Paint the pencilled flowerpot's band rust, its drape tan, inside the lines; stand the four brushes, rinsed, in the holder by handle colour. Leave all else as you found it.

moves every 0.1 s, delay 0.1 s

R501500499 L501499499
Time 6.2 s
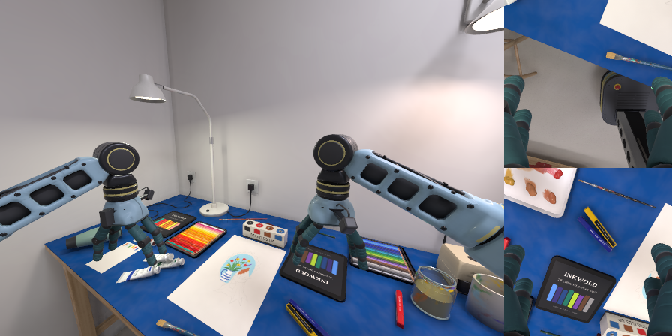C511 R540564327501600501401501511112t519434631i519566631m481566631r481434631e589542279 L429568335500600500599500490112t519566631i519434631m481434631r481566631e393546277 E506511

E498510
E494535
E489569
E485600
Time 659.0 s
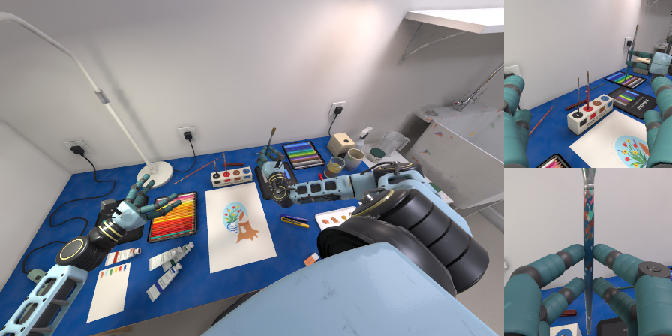C549 R515624380476501597596518523005t519490631i519511631m481511631r481490631e591586312 L431611322554500584584500446112t519566631i519434631m481434631r481566631e405601199 E466549

R481507501502498492500
R481507501501498492500
R481508501501498493500
R480508502501498494500
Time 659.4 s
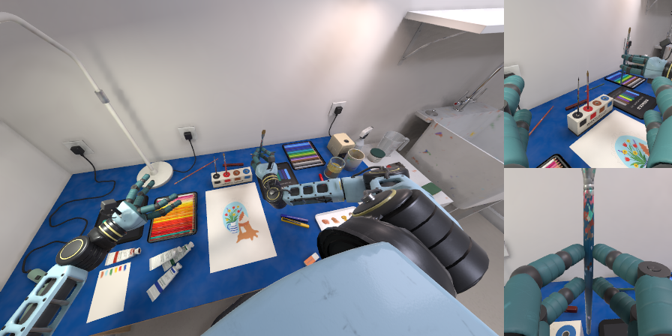C549 R508627380474501597596508526005t519490631i519511631m481511631r481490631e587590312 L431611322554500584584500446112t519566631i519434631m481434631r481566631e405601199 E466549

R481508503502499494500
R481509504501499495500
R481512506501500495500
R481515508
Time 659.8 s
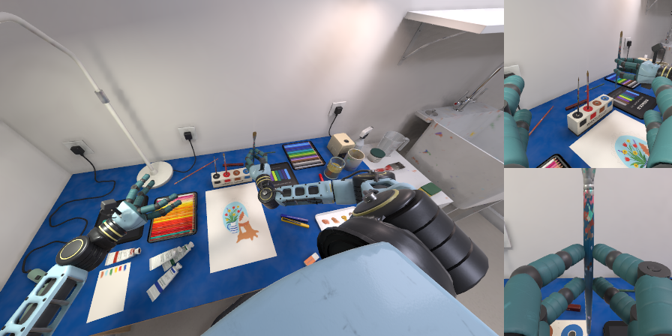C549 R501630382473501596596501527005t519490631i519511631m481511631r481490631e581595313 L431611322554500584584500446112t519566631i519434631m481434631r481566631e405601199 E466549

R483517510501500497500
R485516510
R489512507e483506504
R493508504
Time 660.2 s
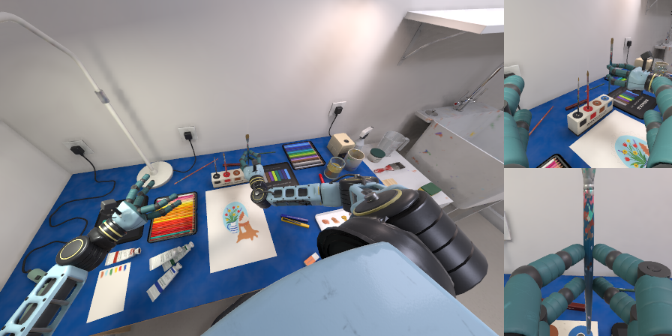C549 R496636385473500596596498527005t519490631i519511631m481511631r481490631e574599313 L431611322554500584584500446112t519566631i519434631m481434631r481566631e405601199 E466549

hold
R499501500
hold
R500499499500500499500
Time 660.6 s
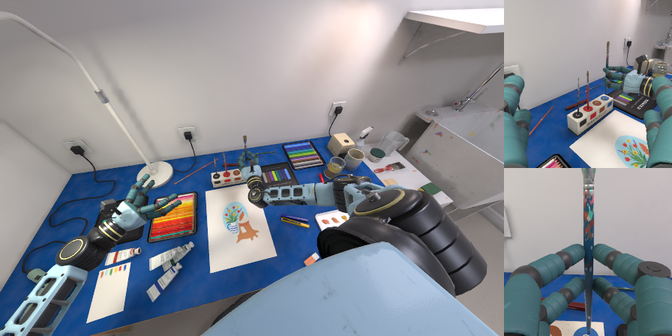C549 R494637386473501596596498527005t519490631i519511631m481511631r481490631e572599313 L432611322554500584584500446112t519566631i519434631m481434631r481566631e405601199 E466549

hold
hold
hold
R501500498501500501500
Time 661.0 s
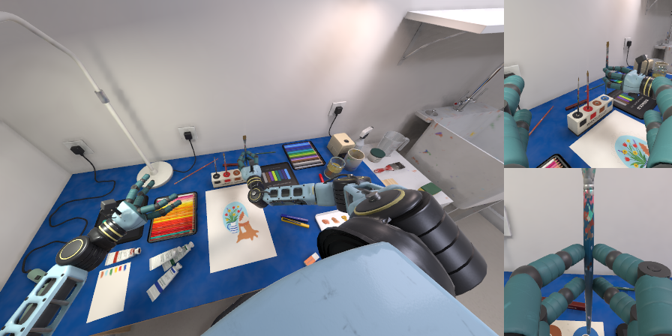C549 R494637386473501596596497527005t519490631i519511631m481511631r481490631e572599313 L431611322554500584584500446112t519566631i519434631m481434631r481566631e405601199 E466549

R500502497502500501500
R500503497502500501500
R499503497503500501500
R500503496
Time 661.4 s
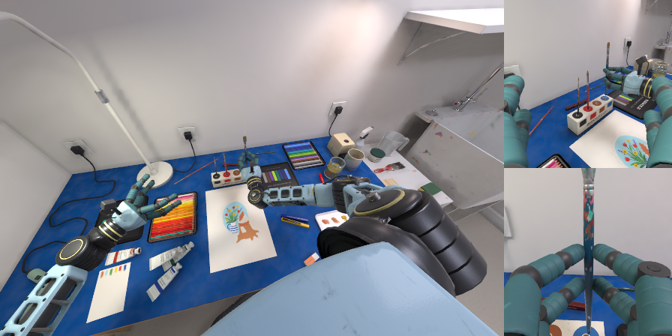C549 R494638385473499596596497527005t519490631i519511631m481511631r481490631e571600313 L431611322554500584584500446112t519566631i519434631m481434631r481566631e405601199 E466549

R500504496502500501500
R501504497
R500503499
hold
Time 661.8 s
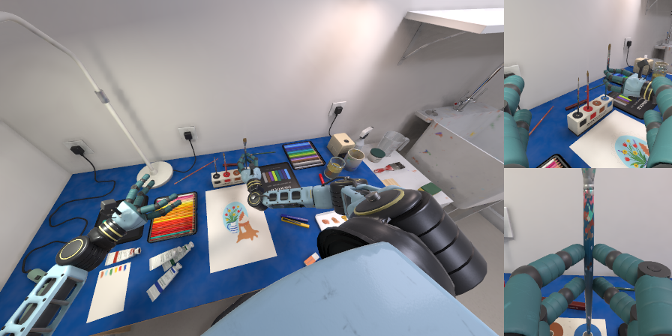C549 R494639385473497596596498527005t519490631i519511631m481511631r481490631e571601312 L432611322554500584584500446112t519566631i519434631m481434631r481566631e405601199 E466549

R500500500
hold
hold
hold
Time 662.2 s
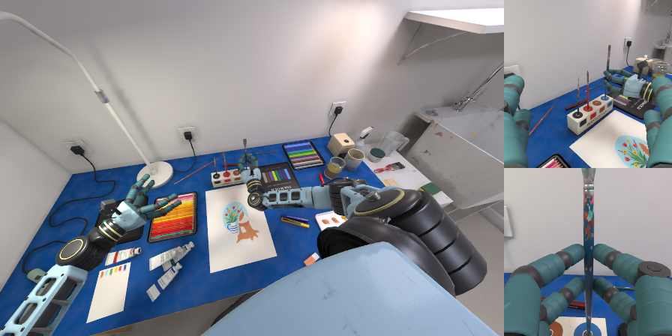C549 R494640385473497596596498527005t519490631i519511631m481511631r481490631e570601312 L431611322554500584584500446112t519566631i519434631m481434631r481566631e405601199 E466549

R500500500
hold
R499501500
R499502499
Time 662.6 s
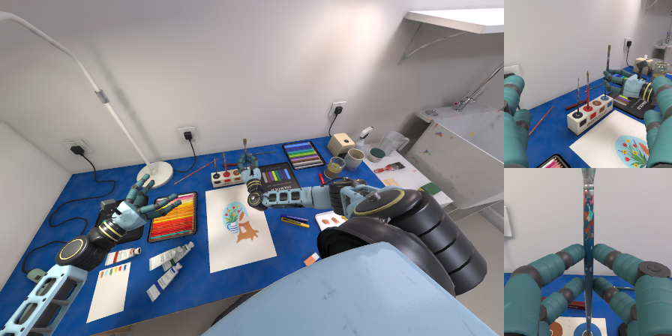C549 R494640385473497596596498527005t519490631i519511631m481511631r481490631e570601312 L431611322554500584584500446112t519566631i519434631m481434631r481566631e405601199 E466549

R499504499
R500505499
R501506499
R501506499
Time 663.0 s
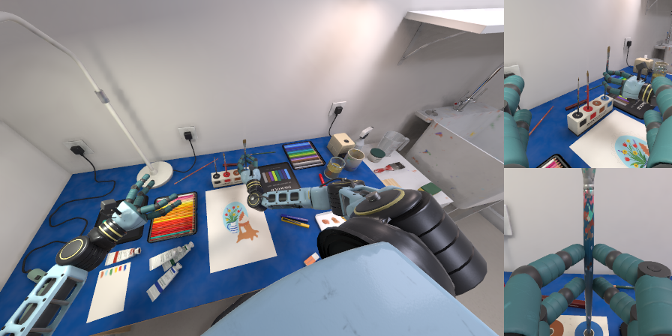C549 R494642385473497596596498527005t519490631i519511631m481511631r481490631e569602312 L432611322554500584584500446112t519566631i519434631m481434631r481566631e405601199 E466549

R501507499
R500507499
R500507498
R500507498
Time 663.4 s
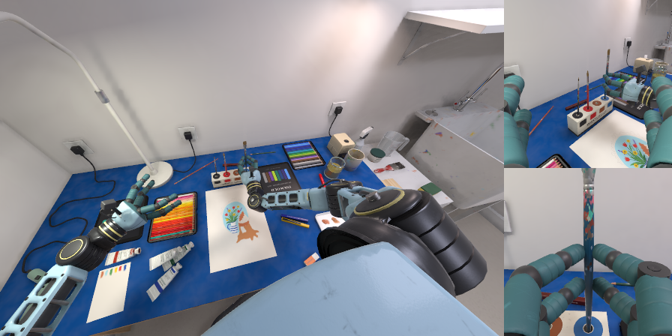C549 R494644385473497596596498527005t519490631i519511631m481511631r481490631e568603311 L432611322554500584584500446112t519566631i519434631m481434631r481566631e405601199 E466549

R500506499
R500506499
R500506499
R500506499
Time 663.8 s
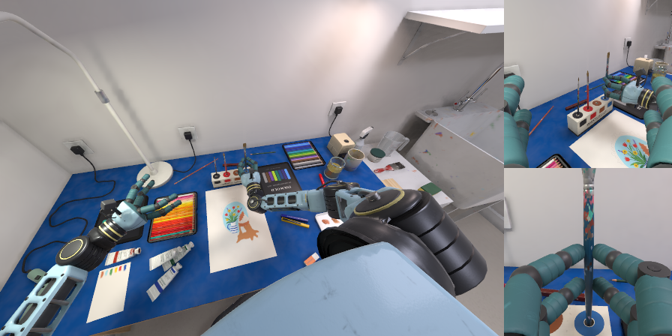C549 R494646385473497596596498527005t519490631i519511631m481511631r481490631e566604311 L432611322554500584584500446112t519566631i519434631m481434631r481566631e405601199 E466549

R500506499
R501506499
R501506499
R501506499
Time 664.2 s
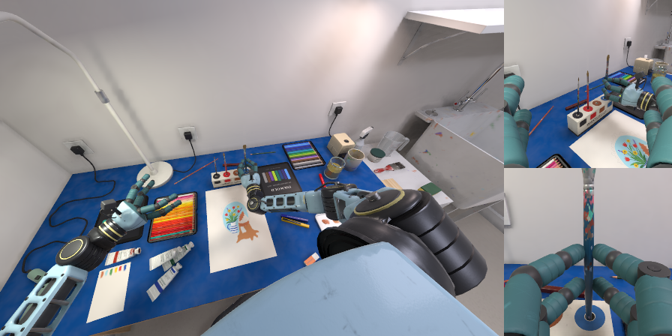C549 R494649385473497596596498527005t519490631i519511631m481511631r481490631e565604310 L432611322554500584584500446112t519566631i519434631m481434631r481566631e405601199 E466549

R500507499
R500507499
R501507499
R501506499
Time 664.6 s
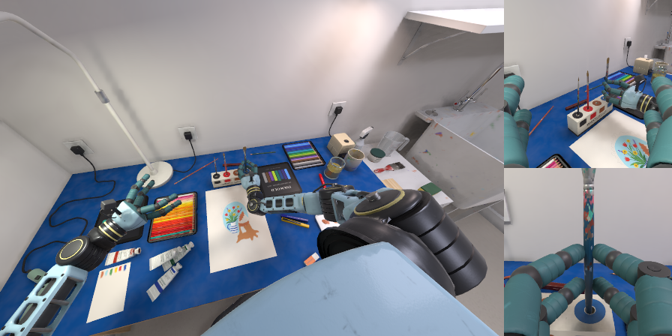C549 R494651385473497596596498527005t519490631i519511631m481511631r481490631e563605310 L431611322554500584584500446112t519566631i519434631m481434631r481566631e405601199 E466549

R501506498
R500506498
R501506499
R501504500
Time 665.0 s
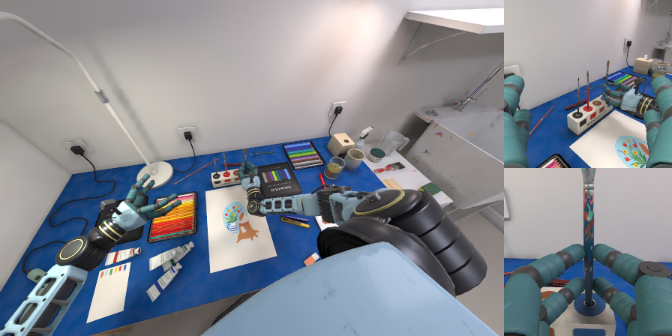C549 R494654385473497596596498527005t519490631i519511631m481511631r481490631e562606309 L432611322554500584584500446112t519566631i519434631m481434631r481566631e405601199 E466549

R501502500
hold
hold
hold
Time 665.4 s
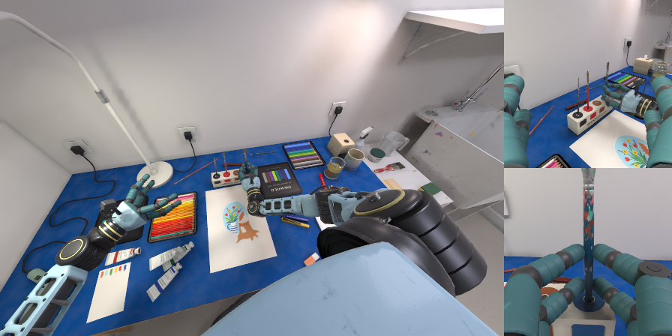C549 R494655385473497596596498527005t519490631i519511631m481511631r481490631e561606309 L432611322554500584584500446112t519566631i519434631m481434631r481566631e405601199 E466549

Rt500502499i500496498m500497499r500502499
Rt500499500i500499500m500499500r500499500
Rt500498500i500502500m500502500r500498500
Rt500496500i500504500m500505500r500496500
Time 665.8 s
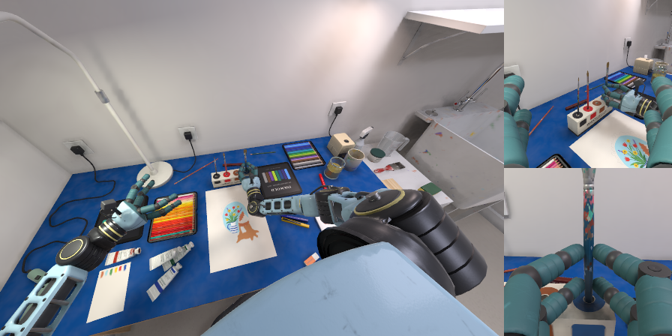C549 R494655385473497596596498527007t519489632i519512631m481512631r481489631e561606309 L432611322554500584584500446112t519566631i519434631m481434631r481566631e405601199 E466549

Rt500492500i500508500m500508500r500493500
Ri500505500m500505500r500494500
Rt500496500
hold
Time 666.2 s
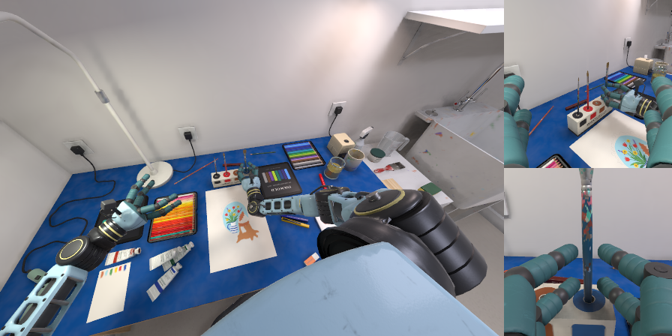C549 R494655385473497596596498527020t519482632i519518632m481518631r481483631e561606309 L432611322554500584584500446112t519566631i519434631m481434631r481566631e405601199 E466549

hold
hold
R501499498
R501499496
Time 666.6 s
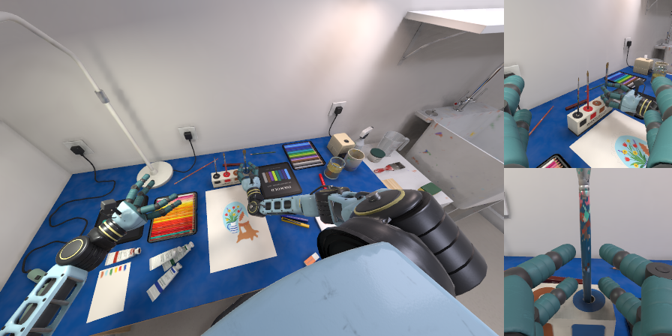C549 R494655385473497596596498527021t519481632i519518632m481518631r481482631e561606309 L432611322554500584584500446112t519566631i519434631m481434631r481566631e405601199 E466549

R502499493
R503498488
R504496483
R505493479
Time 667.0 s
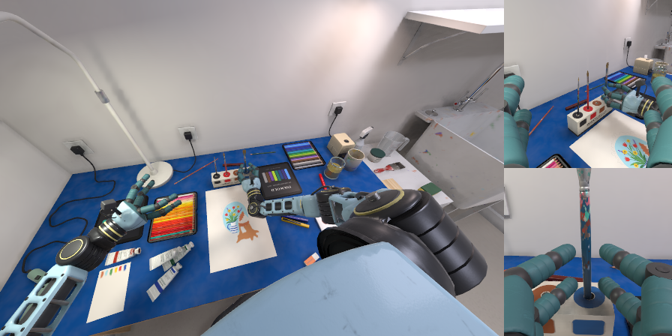C549 R495654382473497596596498527021t519481632i519518632m481518631r481482631e564606308 L432611322554500584584500446112t519566631i519434631m481434631r481566631e405601199 E466549

R507489475
R509486472
R509483472
R508483474
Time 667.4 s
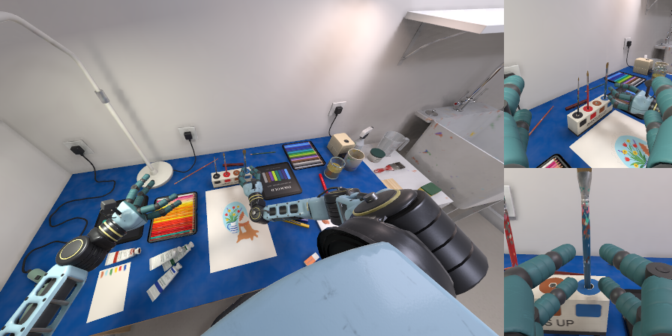C549 R497651374473497596596498527021t519481632i519518632m481518631r481482631e571605307 L432611322554500584584500446112t519566631i519434631m481434631r481566631e405601199 E466549

R506486480
R504491488
hold
hold
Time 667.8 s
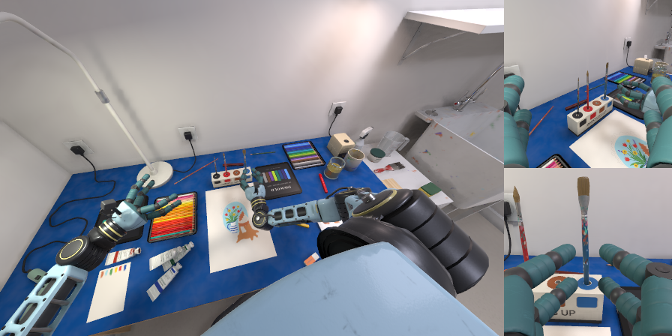C549 R499647368473497596596498527021t519481632i519518632m481518631r481482631e575604307 L431611322554500584584500446112t519566631i519434631m481434631r481566631e405601199 E466549

hold
R500497498499500501500 L501499497
R499495497497500502500 L501500494
R499493495494499503500 L501500490e504504491
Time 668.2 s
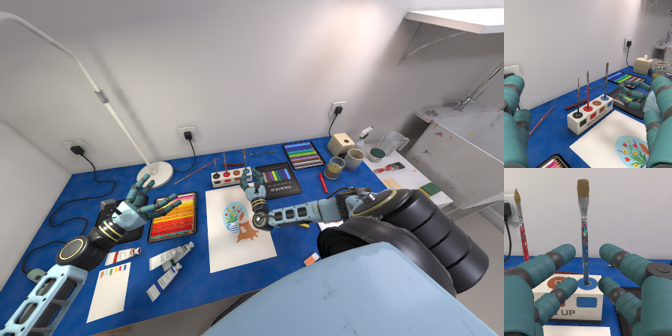C549 R499647368473497596596499527021t519481632i519518632m481518631r481482631e575603307 L432611322554500584584500446112t519566631i519434631m481434631r481566631e405601199 E466549

R499490494492499504500 L500501485
R499487492489499505500 L500501480
R498484491487499506500 L501501476
R497483489485499507500 L503502472
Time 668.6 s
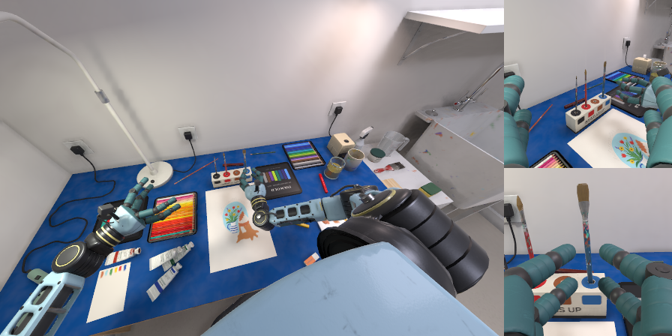C549 R499644366472506596596506528021t519481632i519518632m481518631r481482631e579600308 L432612317554501584584499446112t519566631i519434631m481434631r481566631e406601193 E466549

R498481489485500508500 L504503469
R498481488485500507500 L504503467
R498480489485500507500 L503503466
R497481489484501507500 L502502465e509498469
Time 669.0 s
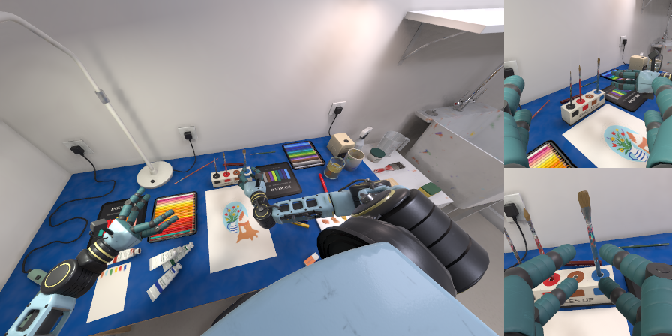C549 R498638363471521593595518526021t519481632i519518632m481518631r481482631e584596309 L433613307553501585585500447112t519566631i519434631m481434631r481566631e407600183 E466549

R497481490484501507500 L502501465
R497480490484502506500 L502501465e513498469
R497480490485502506500 L502502465
R497480489485502506500 L502504466e515497470
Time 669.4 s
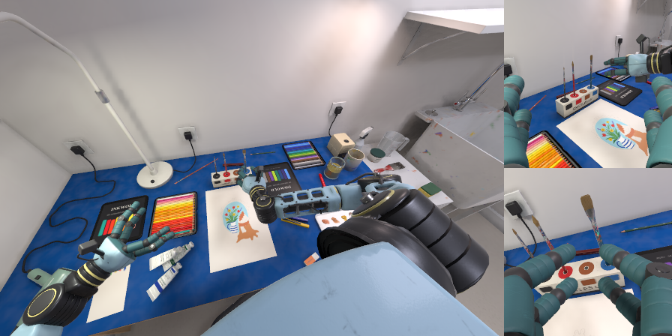C549 R497632359470536588594529520021t519481632i519518632m481518631r481482631e587591311 L433613295553501585585500447112t519566631i519434631m481434631r481566631e411599172 E466549

R498481489485503506500 L502504467e517497472
R498483489485503505500 L502503469e519498474
R498484490486503504500 L502502472
R499486492489503503500 L503502476
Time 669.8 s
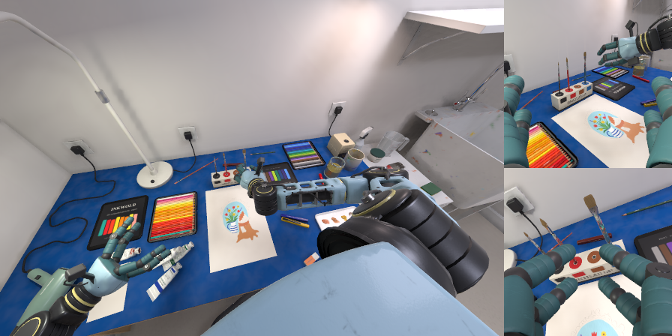C549 R496626356470549582592538511021t519481632i519518632m481518631r481482631e588588313 L434614284553501584584500447112t519566631i519434631m481434631r481566631e417597163 E466549

R499488494491502503500 L503502480
R500492496494502502500 L503501485
R500495497496501501500 L502500489
L501500493
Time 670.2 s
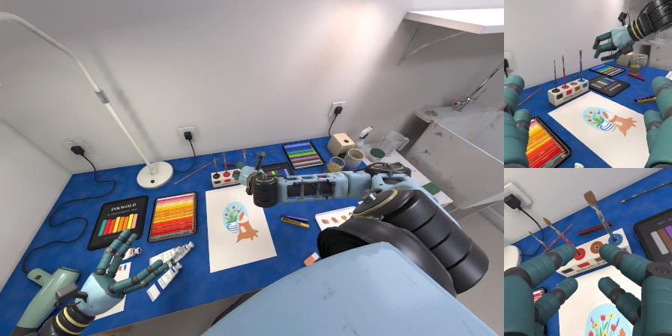C549 R495623354470557577591541505021t519481632i519518632m481518631r481482631e588587314 L435615278554501584584500447112t519566631i519434631m481434631r481566631e419595158 E466549

R500498499
hold
hold
hold
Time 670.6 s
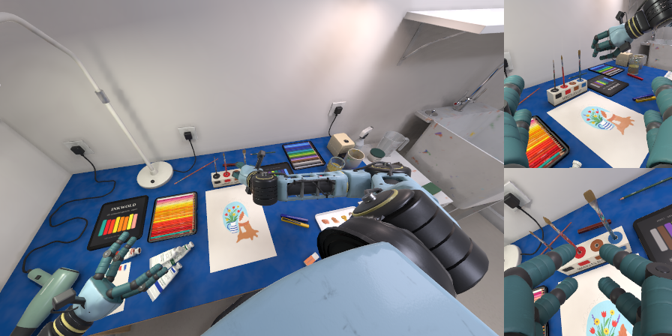C549 R495622354471558576591541504021t519481632i519518632m481518631r481482631e587587314 L435615277554500584584499446112t519566631i519434631m481434631r481566631e420595158 E466549

R501500499499500501500
R501500500499501502500
R500501501497504504500e498498503
R500503502494508508500
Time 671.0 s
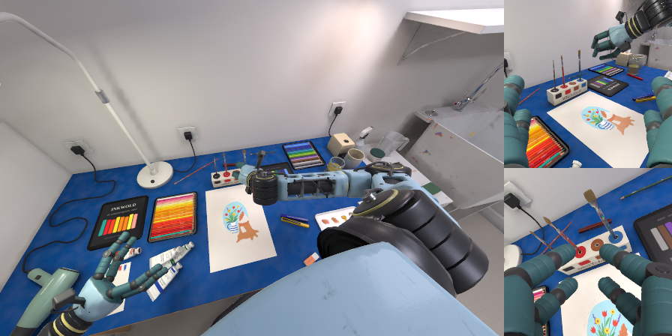C549 R495622354470558576591542503021t519481632i519518632m481518631r481482631e588587314 L435615277554500584584500446112t519566631i519434631m481434631r481566631e420595158 E466549

R499505503490513512500e493498507
R498507504486519517500e491498509
R497507505483524522500e489497511
R496508505480530526500e487496512
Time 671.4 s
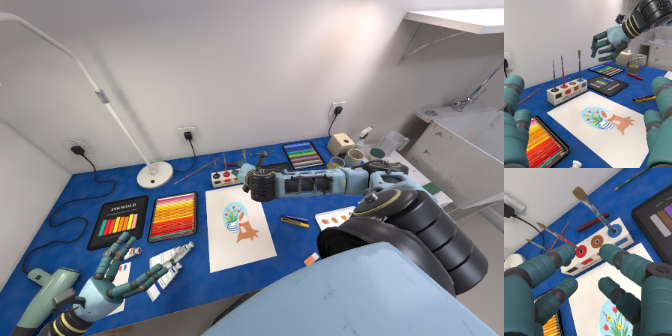C549 R495625355474563573582554483021t519481632i519518632m481518631r481482631e585586317 L435615277554500584584500446112t519566631i519434631m481434631r481566631e420595158 E466549

R496507505478535529500e485494514
R495506505476541531500e483492516
R494504504475547532500e481491517
R493501504474552533500e480488518
